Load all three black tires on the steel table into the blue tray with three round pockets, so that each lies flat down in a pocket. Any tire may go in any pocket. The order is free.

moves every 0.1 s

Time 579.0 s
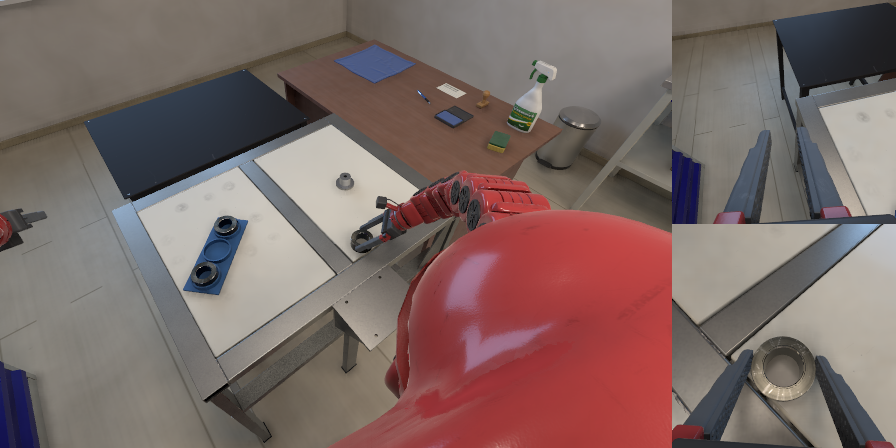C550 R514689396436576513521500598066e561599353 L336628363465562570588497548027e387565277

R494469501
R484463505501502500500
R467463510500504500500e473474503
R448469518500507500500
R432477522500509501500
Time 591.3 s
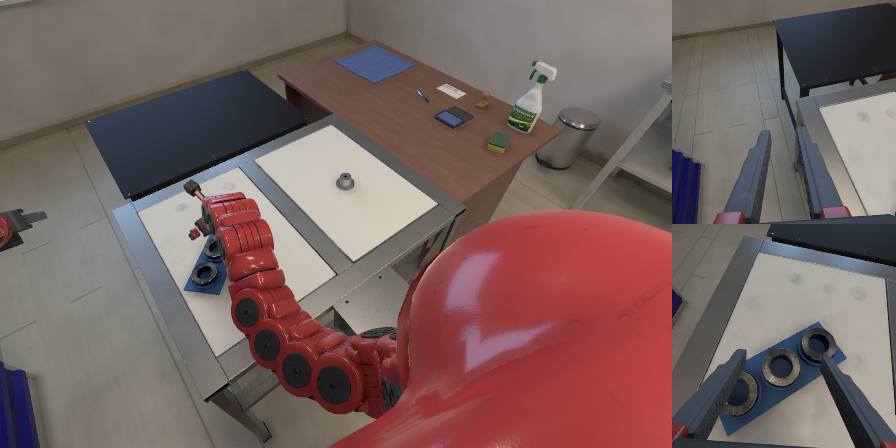C550 R415660384452576545568500573080e469619309 L337628364465562570588497548027e388565278

done
